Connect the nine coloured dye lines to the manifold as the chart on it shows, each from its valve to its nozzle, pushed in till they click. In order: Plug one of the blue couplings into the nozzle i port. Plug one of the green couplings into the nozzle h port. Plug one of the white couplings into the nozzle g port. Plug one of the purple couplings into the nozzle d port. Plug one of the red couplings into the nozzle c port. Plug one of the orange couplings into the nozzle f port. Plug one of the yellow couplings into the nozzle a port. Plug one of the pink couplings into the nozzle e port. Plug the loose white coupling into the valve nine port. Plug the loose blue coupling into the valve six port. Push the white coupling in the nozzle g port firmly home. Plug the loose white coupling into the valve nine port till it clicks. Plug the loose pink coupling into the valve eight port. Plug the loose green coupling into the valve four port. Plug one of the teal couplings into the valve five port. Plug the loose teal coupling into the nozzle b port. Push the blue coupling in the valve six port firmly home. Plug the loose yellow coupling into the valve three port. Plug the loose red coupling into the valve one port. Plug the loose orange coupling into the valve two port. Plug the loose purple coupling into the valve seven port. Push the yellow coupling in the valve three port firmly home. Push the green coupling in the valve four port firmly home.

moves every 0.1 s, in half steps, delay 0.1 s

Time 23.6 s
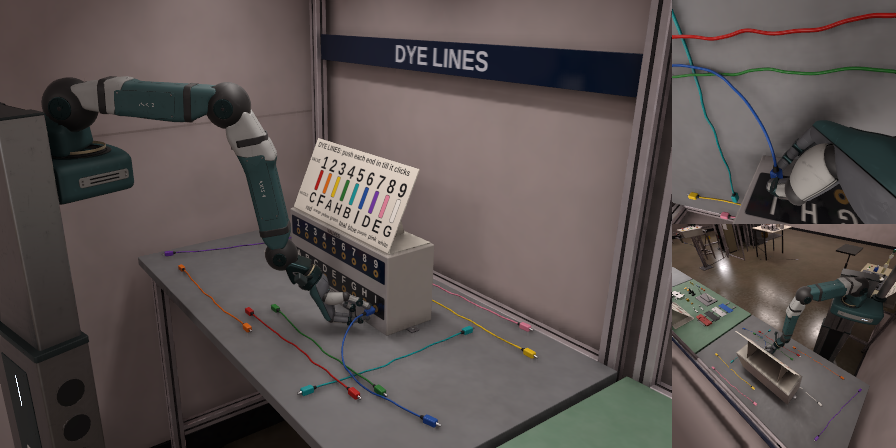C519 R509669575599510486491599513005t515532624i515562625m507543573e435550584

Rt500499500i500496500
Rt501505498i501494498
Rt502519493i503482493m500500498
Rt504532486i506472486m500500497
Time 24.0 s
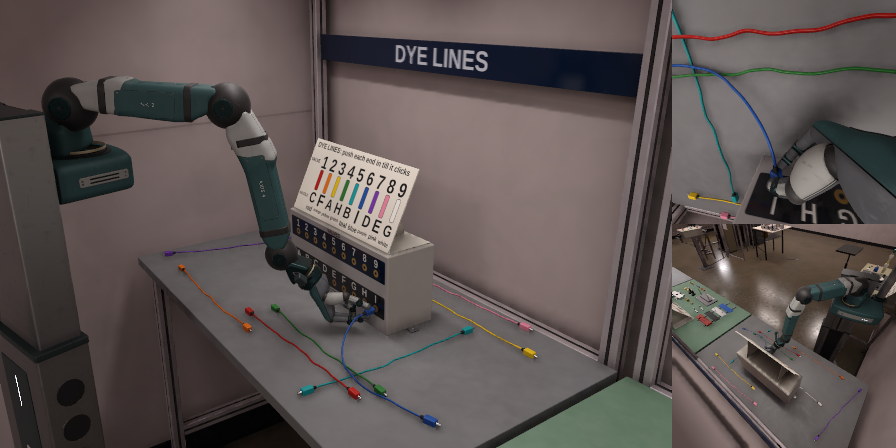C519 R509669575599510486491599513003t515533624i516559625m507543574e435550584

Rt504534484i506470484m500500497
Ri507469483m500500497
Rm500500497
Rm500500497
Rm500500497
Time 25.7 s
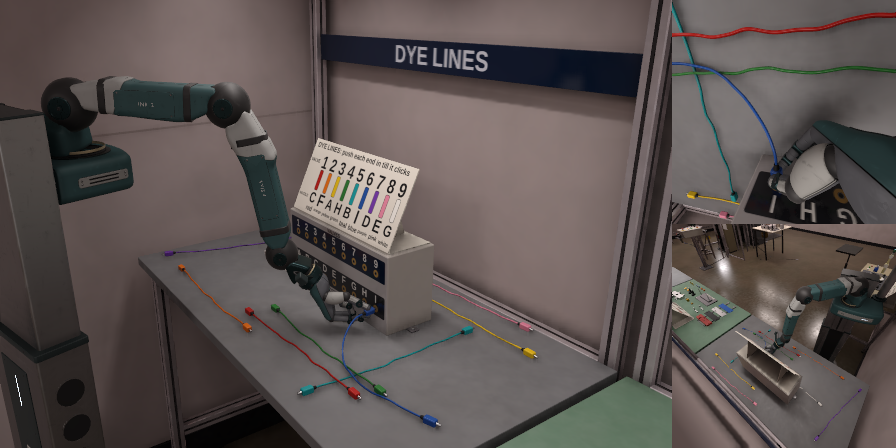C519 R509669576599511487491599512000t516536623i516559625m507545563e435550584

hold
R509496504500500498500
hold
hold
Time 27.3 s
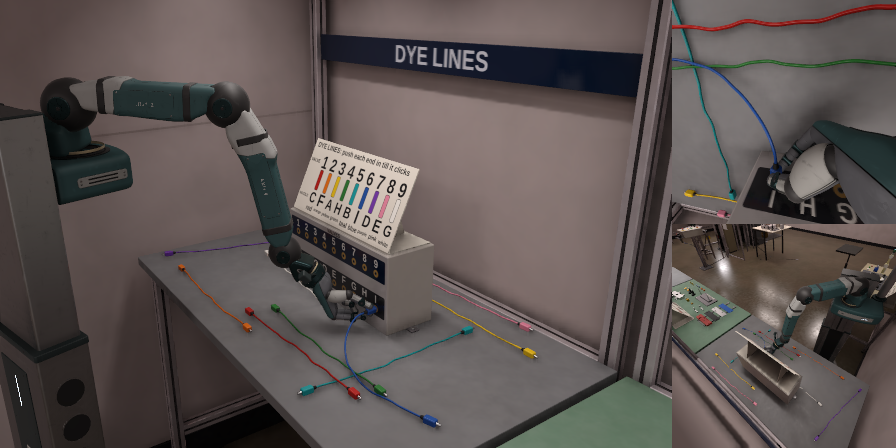C519 R510669577599511488490599513000t518537623i516559625m507545563e435550585

R510496500t499500500i500500501
R506496499500500498500t500498500i500502500
R504496499t500496500i500503500
R500498498i500502499
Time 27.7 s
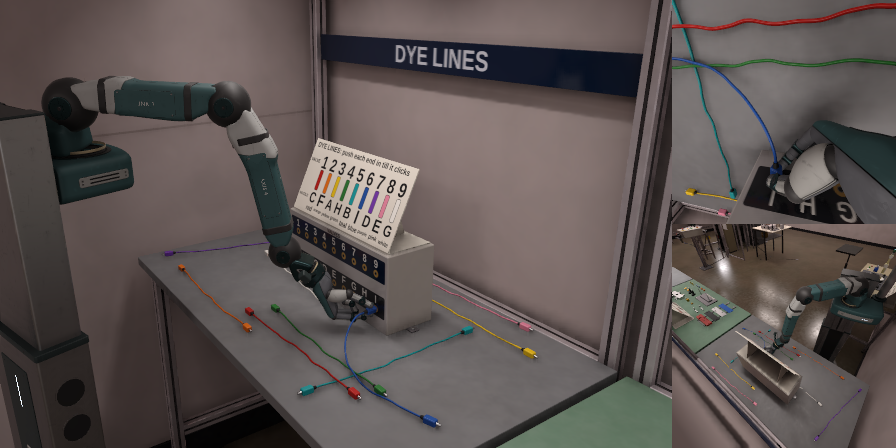C519 R511668577599511488491599512003t518535624i516562626m507545563e435549585

R495498497
R475498492500502500500
R455494489502504500500
R436480503513510499500t500499500i500499500m500500501
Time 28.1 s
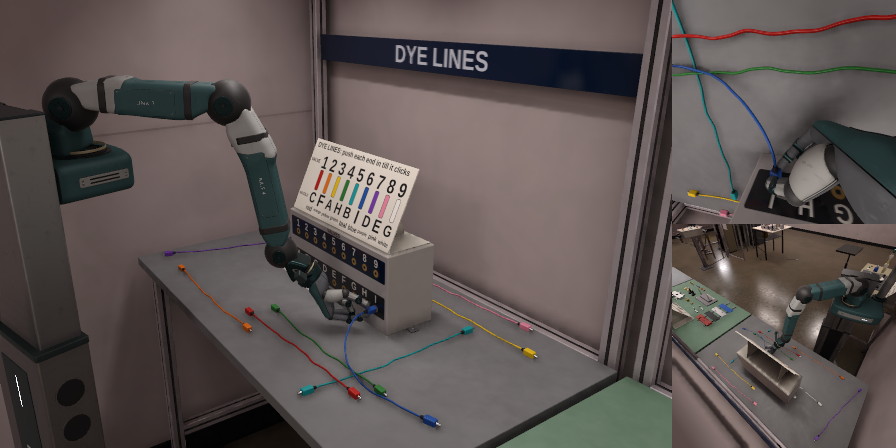C519 R507668576599511487491599513007t518532624i516564625m507545563e435548584

R426466519525518500500t499495500i500502500m500498504
R434460526537528500500t498495500m500499507
R449458525545536502500i500503500m500500505
R459456525549540503500t498498501m500500503
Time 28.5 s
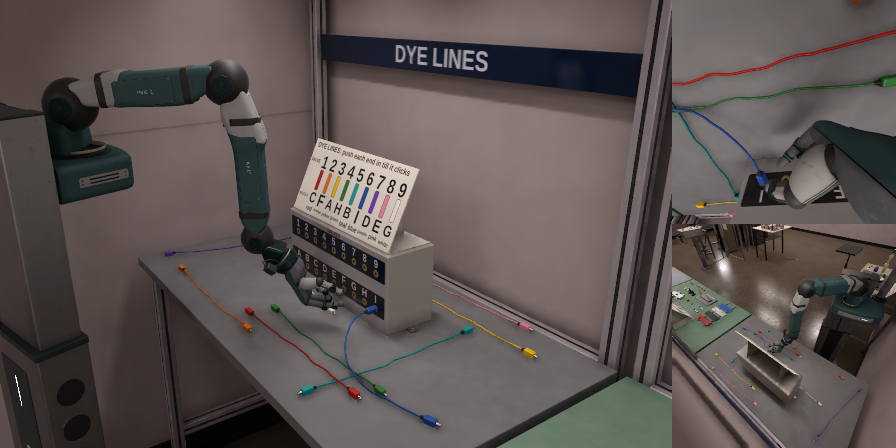C519 R492661579595515473495594535011t517528624i516565625m507543568e435538586

R461456524550542504500m499500502
R463458524549542503500m499500502
R463460524549542503500m500500502
R462462524548542505500m500500502
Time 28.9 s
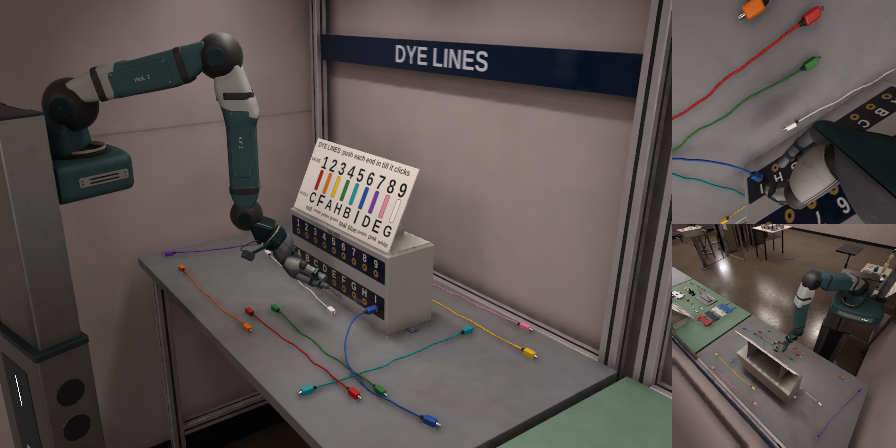C519 R483652583583532453509574567014t515527625i516567625m506543571e432525590

R459468525548542505500m500500502
R457476527548544507500m500500502
R455484524548544507500m500500502
R453492524546544507500
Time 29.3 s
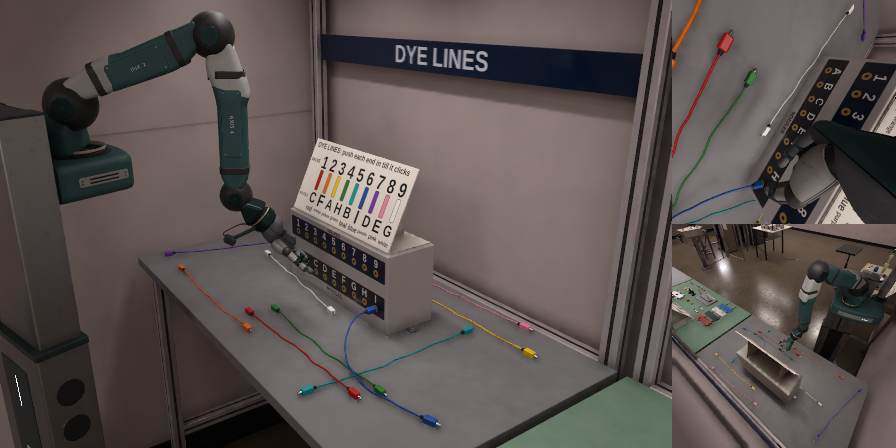C519 R473646588563555445531547582013t515527625i516567625m506543573e428514593

R455502524546544507500
R458510523546544507500
R458518523545546509500
R460524521543546508500
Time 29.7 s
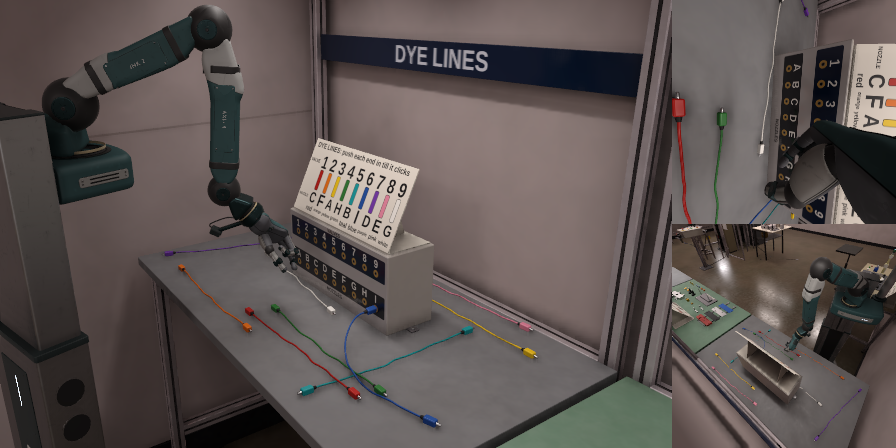C519 R462648593541576450558521579013t515527625i516567625m506543574e426511595

R459532519543546508500
R454546522541542508500
R453560526535536506500
R469566519521520505500
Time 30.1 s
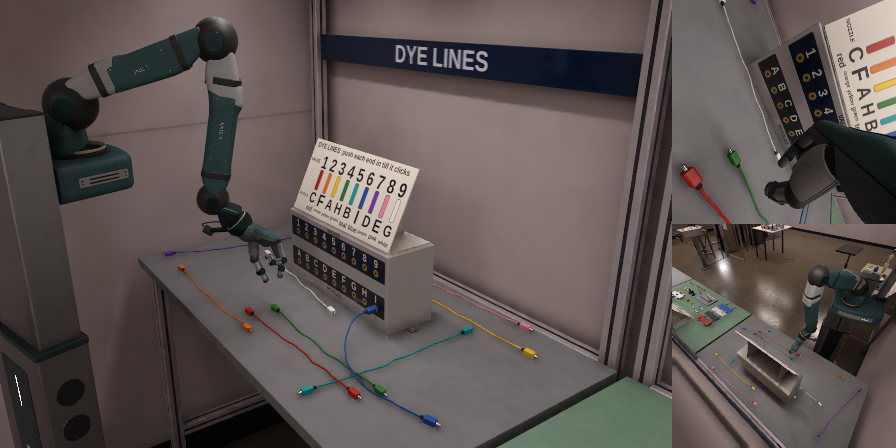C519 R452657599522592466580503559013t515527625i516567625m506543574e429517597

R487560511
R494536507502500500500
hold
hold
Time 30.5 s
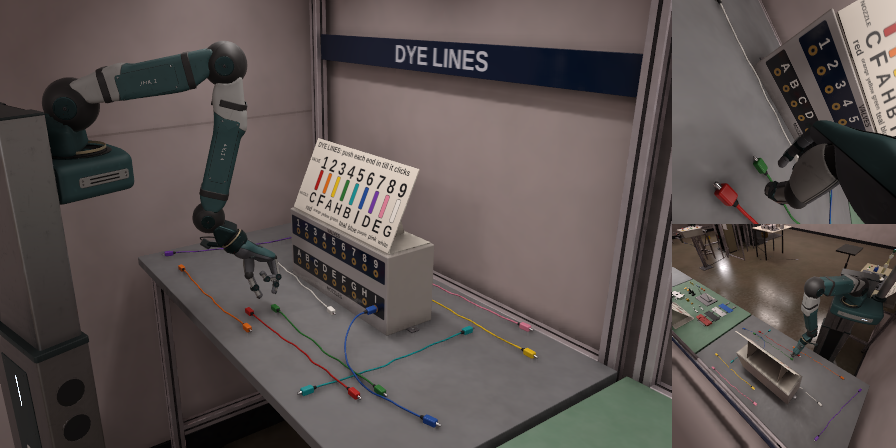C519 R448668601518594471584500555013t515527625i516567625m506543574e432530600

hold
hold
R514520503
R525538506
R523544506
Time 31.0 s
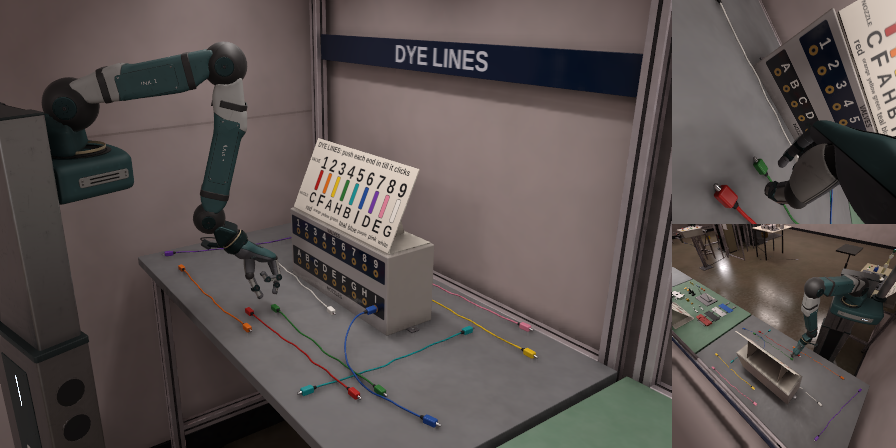C519 R450669601519594471584500555013t515527625i516567625m506543574e433531600

R516540504t500503500i500497500
R508530502t500505499m500501499
R504518501t500502500m500501501
R502508500t500504499i500498499m500501500
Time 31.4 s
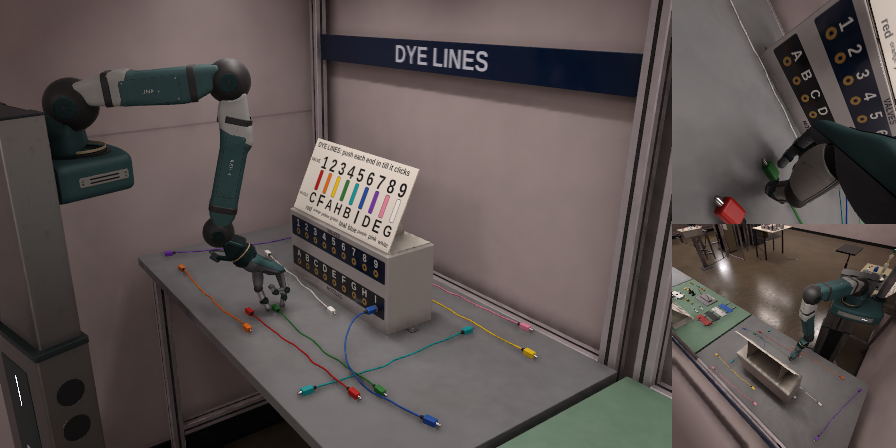C519 R453678602518594471584500555010t515529624i516565625m506543574e434539600

Rt500499500i500501500m500500501
Rt500503499i500498499m500500499
Rt499503501i499498501m500500501
hold
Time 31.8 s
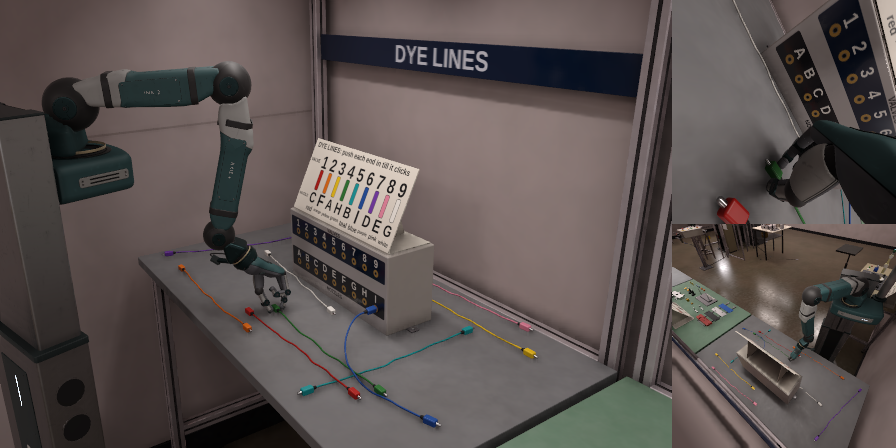C519 R454679602519594471584500555007t516531624i516563624m506544574e434541600

Rt500503501i500498501m500500501
Rt500506500i501495500
Rt500506500i501494500
Rt500503499i500497499
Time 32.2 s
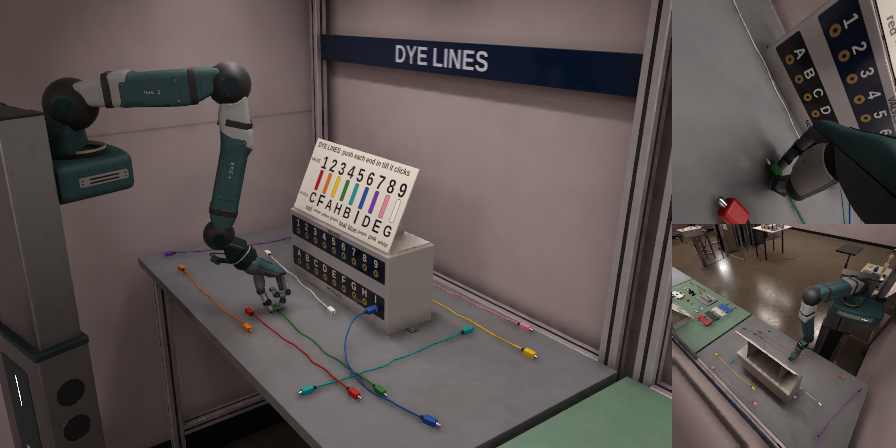C519 R454679602519594471584500555002t515535625i516561626m506544575e434541600

Rt501505498i501495498m500500498
R500502500m500500497
hold
Ri500496499m500500497
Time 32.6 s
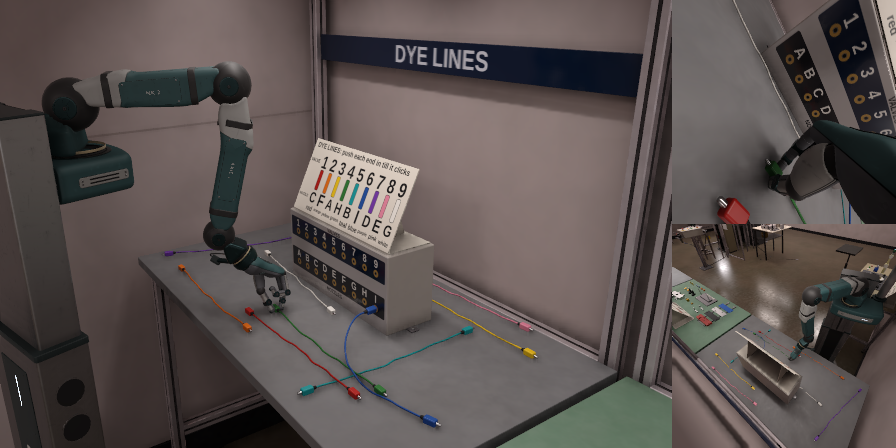C519 R454679602519594471584500555002t515535625i516560626m507544572e434541600

hold
Rm500500497
hold
R500500500507510504500
R500498502522530511500
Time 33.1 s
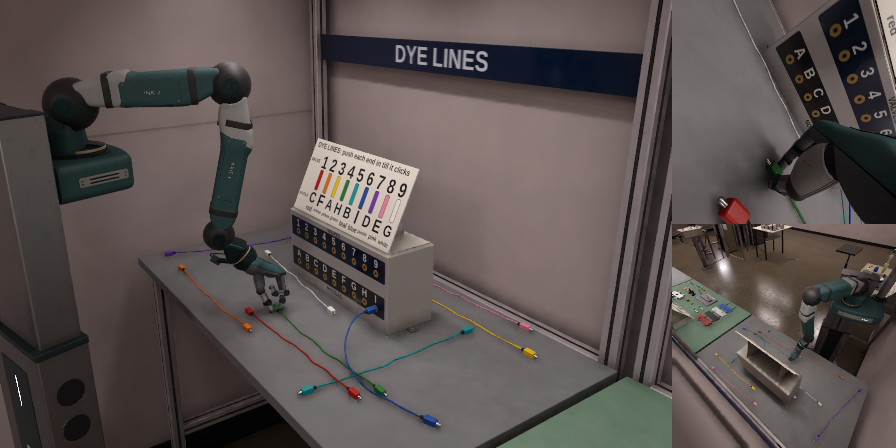C519 R454679602519594471584500555002t515535625i515561626m507544569e434541600

R501498504531544516500
R501500504534548514500
R501500502535550510500
R500500502535550506500
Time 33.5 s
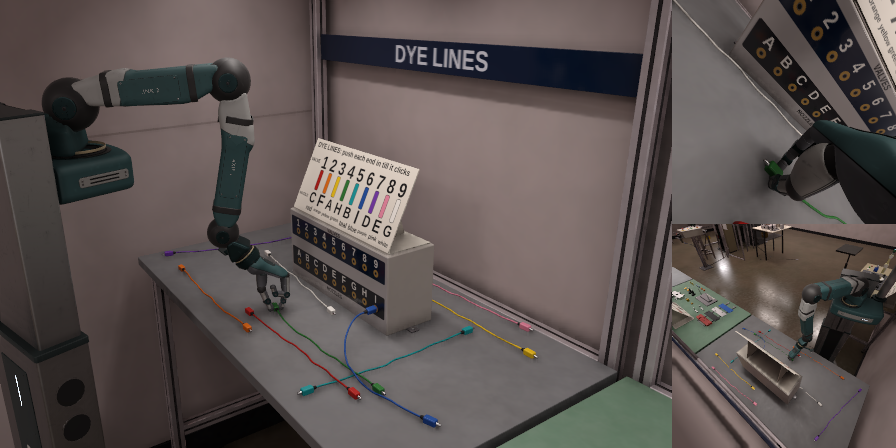C519 R453679604503599489596500529002t515536625i515561626m507544569e434538599

R499502504536550502500
R499502504537550499500
R500502502538548495500
R498502501539546493500
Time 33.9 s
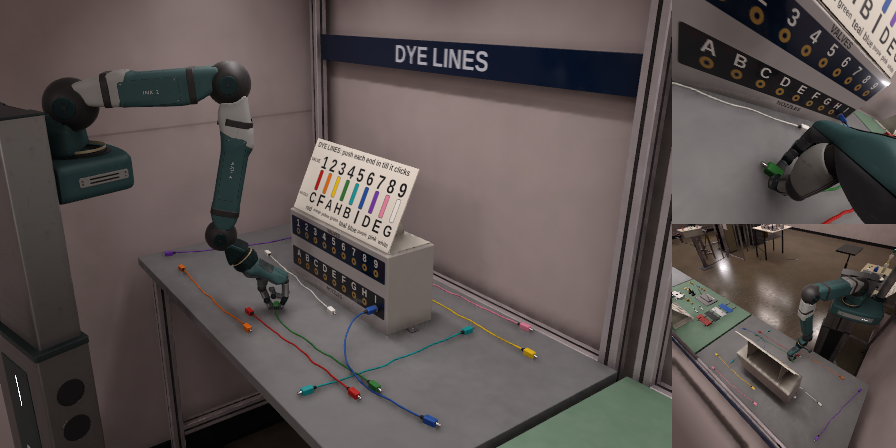C519 R453679605502599516600500491002t515536625i515561626m507544569e434540597

R496504501540544489500
R498506501541542483500
R498508501542540479500
R496508501543536475500
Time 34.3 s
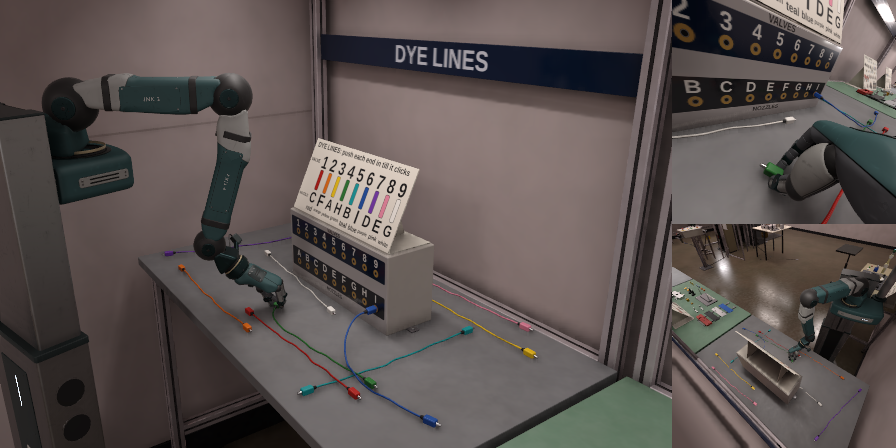C519 R453679607520589542590500457002t515536625i515561626m507544569e435548596

R496510501544532469500
R498512501545528465500
R498510500536518471500
R498506500516508485500
